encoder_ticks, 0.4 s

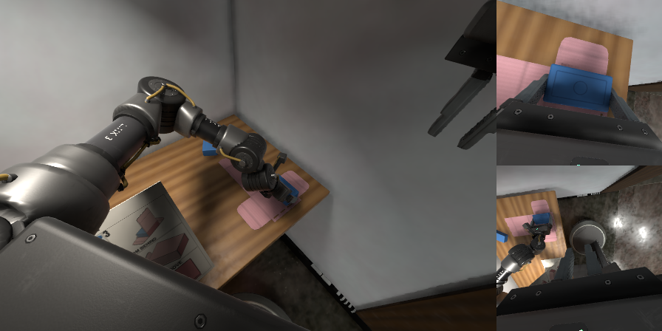R joints 152 21 -109 114 -70 55 -153, 385 -145 467, 0 1 -100, -42 -91 -1, 22. L joints 82 19 -113 108 -42 -43 -46, 531 48 25, 49 -29 -82, -51 -86 0, 104. Torso joints 717. Base. Head 20 50. Camera 123 27 628, 60 22 -77, 34 -94 0
3782,2291,805,3342,1252,2669,312,22,2978,2264,760,3280,1566,1558,1529,104,717,0,0,2048,2276,2622

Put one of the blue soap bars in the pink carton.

3782,2292,805,3343,1252,2669,312,22,2976,2263,759,3281,1566,1557,1529,110,717,0,0,2048,2276,2621
